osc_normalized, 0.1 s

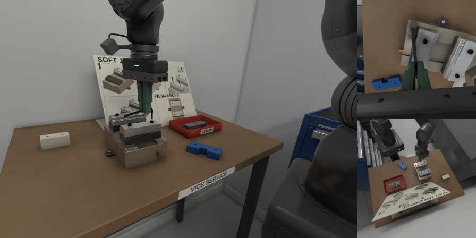R 489 141 144, 1 -5 -100, 99 12 0, 4. Camera 133 419 265, 62 -72 -31, -74 -67 7

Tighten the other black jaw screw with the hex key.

[-0.004, 0.015, 0.021, 0.021, 0.005, 0.127, 1.00]
